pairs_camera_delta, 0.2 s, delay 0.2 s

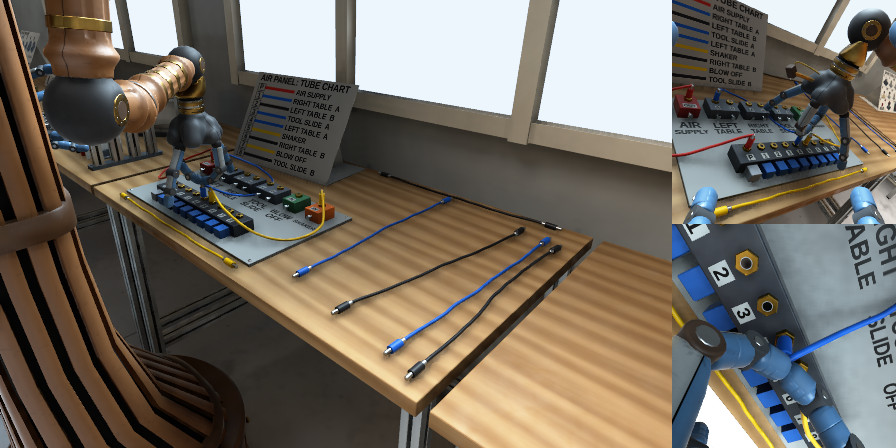R -332 -99 1174, 0 90 44, 92 16 -35, 0, tips 0 -7 161, 122 0 174, 0 7 161, -122 0 174. L -664 -278 1168, 98 -10 16, 4 -71 -70, 195, tips 0 110 179, 110 0 179, 0 -109 179, -109 0 179. Camera 505, 0 -90 -44

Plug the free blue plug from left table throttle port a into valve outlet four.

R: position x=+0 y=-19 z=-10 rotation rx=-0.1 ry=-1.6 rz=-0.8 grip=+16 thumb thumb_x=+0 thumb_y=-11 thumb_z=+2 index index_x=+24 index_y=+0 index_z=-17 middle middle_x=+0 middle_y=+10 middle_z=+2 ring ring_x=-23 ring_y=+0 ring_z=-16 | L: position x=+0 y=+0 z=+0 rotation rx=-0.1 ry=+0.0 rz=+0.1 thumb thumb_x=+0 thumb_y=+1 thumb_z=+0 index index_x=+0 index_y=+0 index_z=+0 middle middle_x=+0 middle_y=+0 middle_z=+0 ring ring_x=-1 ring_y=+0 ring_z=+0
